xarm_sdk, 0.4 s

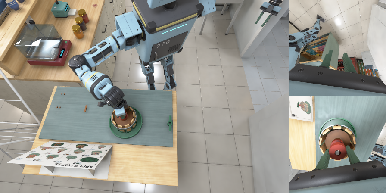R 387 -477 192, 0 -1 -100, -99 14 0, 51. L 234 640 248, 20 -44 -88, 92 38 2, 34. Base. Camera 765 -473 1051, -43 16 -89, 44 90 -4
right.set_servo_cartesian([387.3, -477.0, 191.7, 179.9, -0.5, -98.2])
right.set_gripper_position(390)
left.set_servo_cartesian([233.8, 640.2, 248.1, 178.8, 28.9, 111.9])
left.set_gripper_position(262)
base.move(0.0, 0.0, 0.0)

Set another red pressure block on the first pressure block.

right.set_servo_cartesian([387.3, -477.1, 173.5, 179.9, -0.5, -98.2])
right.set_gripper_position(313)
left.set_servo_cartesian([233.9, 640.0, 248.3, 178.8, 28.9, 111.9])
